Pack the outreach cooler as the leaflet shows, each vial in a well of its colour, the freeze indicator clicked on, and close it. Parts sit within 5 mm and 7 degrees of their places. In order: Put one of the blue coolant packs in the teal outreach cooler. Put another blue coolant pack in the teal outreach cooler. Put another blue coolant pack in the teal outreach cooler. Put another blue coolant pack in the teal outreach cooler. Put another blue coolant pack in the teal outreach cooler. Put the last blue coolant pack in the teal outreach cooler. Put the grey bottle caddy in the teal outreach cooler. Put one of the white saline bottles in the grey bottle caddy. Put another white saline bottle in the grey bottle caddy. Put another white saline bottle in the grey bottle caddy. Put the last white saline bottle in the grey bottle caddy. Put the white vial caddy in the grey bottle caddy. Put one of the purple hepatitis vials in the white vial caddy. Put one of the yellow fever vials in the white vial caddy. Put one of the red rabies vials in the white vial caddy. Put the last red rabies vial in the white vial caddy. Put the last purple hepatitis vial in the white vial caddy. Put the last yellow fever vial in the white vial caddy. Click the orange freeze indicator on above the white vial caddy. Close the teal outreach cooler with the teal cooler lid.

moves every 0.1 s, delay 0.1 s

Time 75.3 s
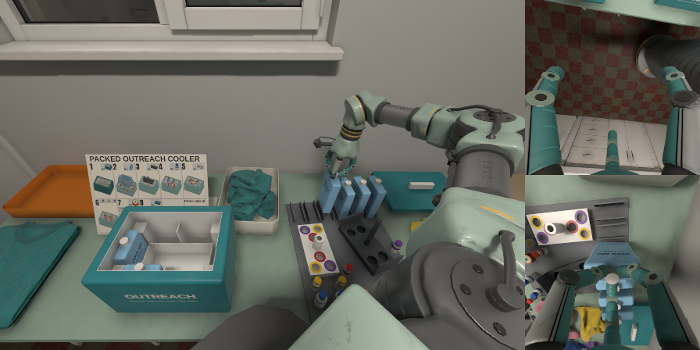C541 R559628396491600500551505586015t500486645i512508645m484508645e597556335 L345549236500600500579500561142t500582647i571459647m429459647e385496177 E462541

R450462482500516498500
R443464479500519498500
R440465479500520498500
R439465478500520498500
R440465478500520498500t500522487i474483480m530485478
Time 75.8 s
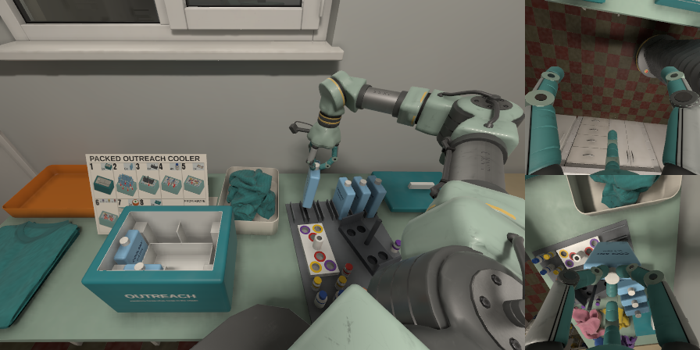C541 R538613390494600502570503571015t500486645i512508645m484508645e593551338 L345549236500600500579500561142t500582647i571459647m429459647e385496178 E462541

R440464478501520498500
R440464478501520499500
R440464478501520499500
R440464478501520499500e454475518
R440465478501520499500
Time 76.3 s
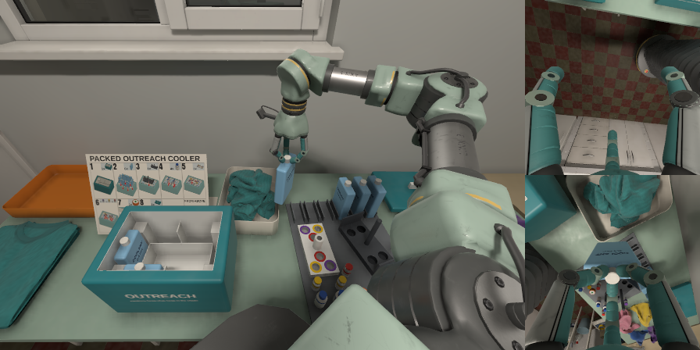C541 R513600382497600504587500549015t500486645i512507645m484509645e579545346 L345549236500600500579500561142t500582647i571459647m429459647e386496177 E462541

R440465478501520499500
R439468477502521499500
R438471477502521499500
R436476476502522499500
R435481477502522499500
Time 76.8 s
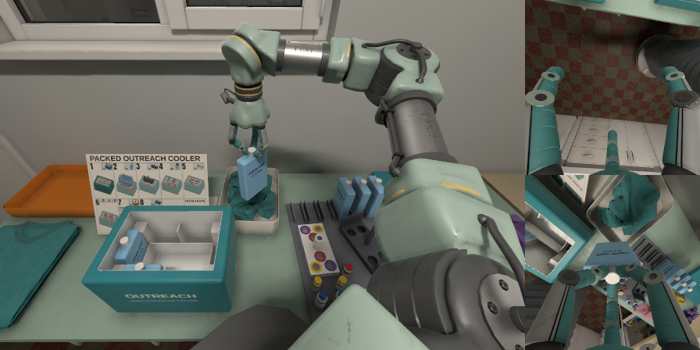C541 R488587373501600506598498521015t500486645i512507645m484509645e558535352 L345549236500600500579500561142t500582647i571459647m429459647e386496177 E462541

R434485476502522499500
R434488476503522500500
R434489476503522500500
R434490476503522500500
R435490476503522500500
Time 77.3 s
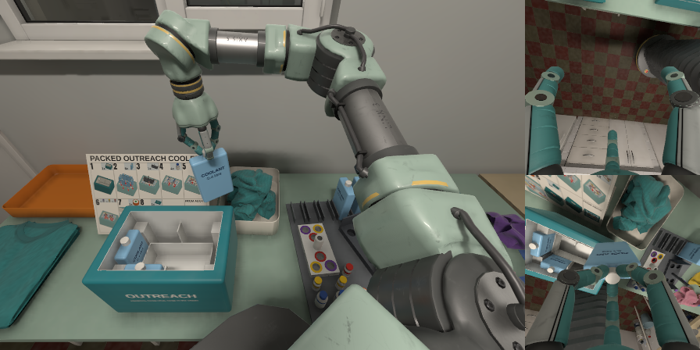C541 R458582364505599509599496486015t500486645i512507645m485509645e525529352 L345549235500600500579500561142t500582647i571459647m429459647e386496177 E462541

R435490476503522500500i474482479m530484477
R436490477504522500500
R437490477504521500500
R443491479504519500500
R450494481503517501500
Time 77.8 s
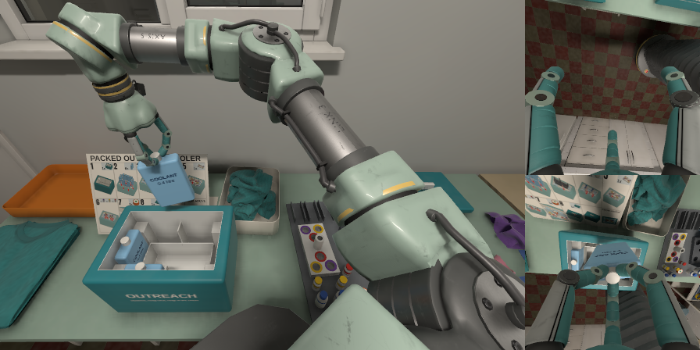C541 R433579356509599511591496459015t500485645i513506645m486509645e501527344 L346549235500600500579500561142t500582647i571459647m429459647e387496177 E462541

R462502486502513501500
R473510490502510501500t500522487i473484479m528483478
R486515494
R494515497501503500500
R500512498
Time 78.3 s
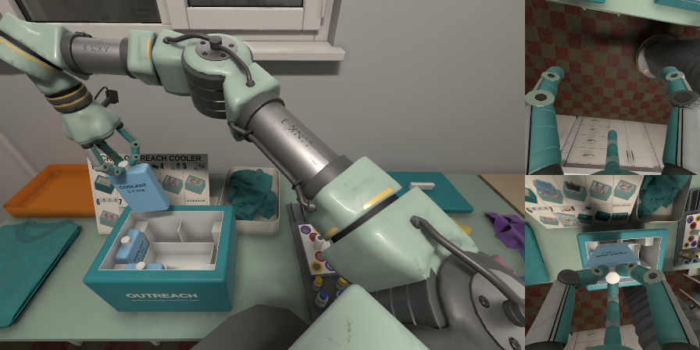C541 R419582351510599512583498445015t500485645i513506645m486509645e484529335 L346549236500600500579500561142t500582647i571459647m429459647e387496177 E462541

R501507499
R502503498
R502501499
hold
R503499499t501522487i472485479m527482478
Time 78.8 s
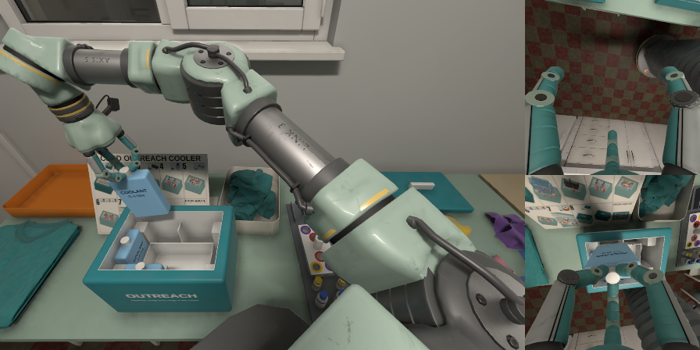C541 R418586351511599512583498444015t500485645i513506645m486509645e483532335 L346549235500600500579500561142t500582647i571459647m429459647e387496177 E462541

hold
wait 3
R502498499
R503498499
R504499500
hold
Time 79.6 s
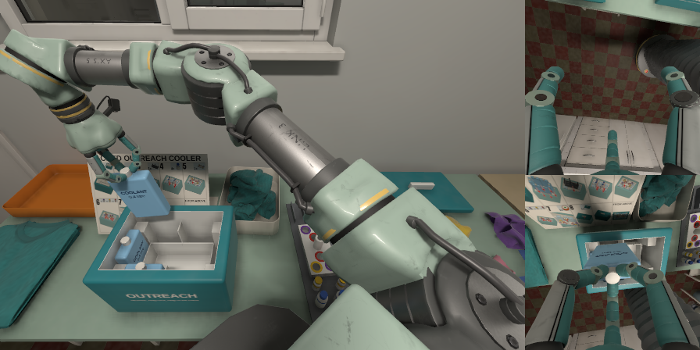C541 R419586351511599512583498444015t500485645i513506645m485509645e483532335 L346549235500600500579500561142t500582647i571459647m429459647e387496177 E462541

hold
hold
hold
R505504500500503500500
R507511501499505500500
R507520502
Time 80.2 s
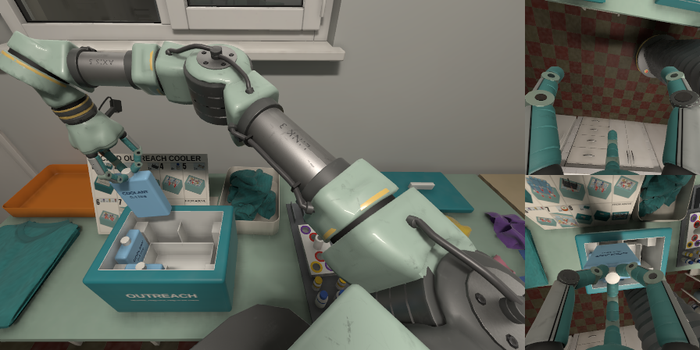C541 R419587351511599512582498443015t500485645i513506645m485509645e483532335 L346549235500600500579500561142t500582647i571459647m429459647e387496177 E462541

R506525502t501522487m527481478
R504528501t501522487e499524505
R502527501t501522487
R502523500t501522487
R502517500t501522487
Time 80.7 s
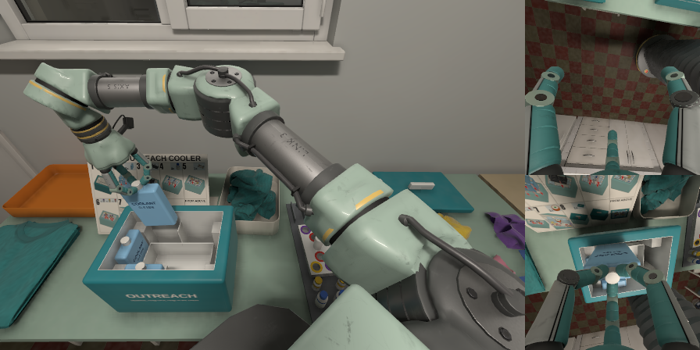C541 R420600352511599511581497441015t500485646i513506645m485508645e484541339 L346549235500600500579500561142t500582647i571459647m429459647e387496177 E462541

R500512500500500501500t501522487
R498508500t501522487
R501508500500500502500t501522487
R505508500500500503500t501522487
R507506500500500503500t502522487
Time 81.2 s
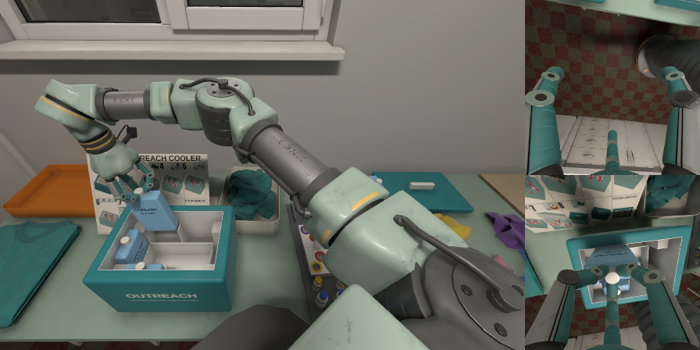C541 R419605352510599511581498441015t500485646i513506645m485508645e484544339 L346549235500600500579500561142t500582647i571459647m429459647e387496177 E462541

Rt502522487
Rt502522487
Rt502522487
Rt502522487
Rt502522487
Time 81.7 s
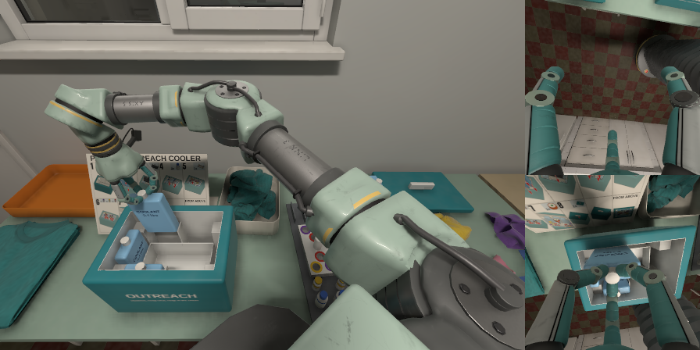C541 R420606352508599511581500441015t500485646i513506645m485508645e487546341 L346549235500600500579500561142t500582647i571459647m429459647e387496177 E462541

Rt502522487i472484478
R502497500t502522487
Rt502522487m527482479
Rt502522487
Rt502522487
Rt502522487
Rt502522487
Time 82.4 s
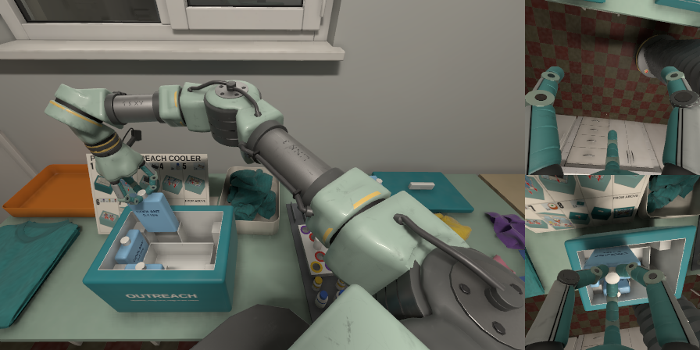C541 R420606353508599510581500441015t500485646i513506645m485508645e487546341 L346549235500600500579500561142t500582647i571459647m429459647e387496177 E462541

Rt502522487
Rt502522487
R504501500500500501500t502522487
R506508500500500502500t502522487
R508516501500500504500t502522487m526482479
R509523500500500504500t502522487
R508529500501500504500t502522487
R506532499t502522487
